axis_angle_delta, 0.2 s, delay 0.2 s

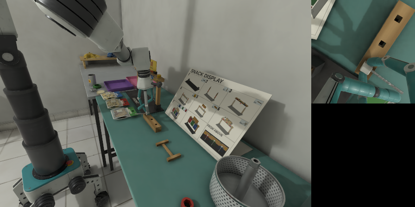R 475 -393 49, 13 -4 -99, -96 24 -14, 42, tips 0 53 155, 13 7 201, -13 7 201. Base. Camera 29 -911 441, 62 65 -45, 74 -67 4

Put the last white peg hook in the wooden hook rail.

position: 0.5 0.3 5.4; gripper: 2.8; thumb: 0.0 0.0 0.0; index: -1.0 -0.1 -0.3; middle: 1.1 -0.3 -0.3
base: 0.0 0.0 0.0
